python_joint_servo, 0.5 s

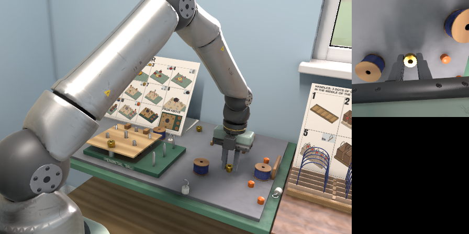R joints 18 45 -2 92 2 42 -21, 576 -187 49, 0 0 -100, 0 -100 0, 22. Torso joints 480. Base. Camera -250 -387 539, 84 40 -38, 44 -89 5
arm.servo_j([0.311, 0.786, -0.034, 1.614, 0.032, 0.738, -0.361])
arm.gripper.move(0.022)
torso.move(0.480)
base.move(0.000, 0.000, 0.000)

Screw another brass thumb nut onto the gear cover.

arm.servo_j([0.282, 0.644, 0.091, 1.657, -0.076, 0.845, -0.658])
arm.gripper.move(0.000)
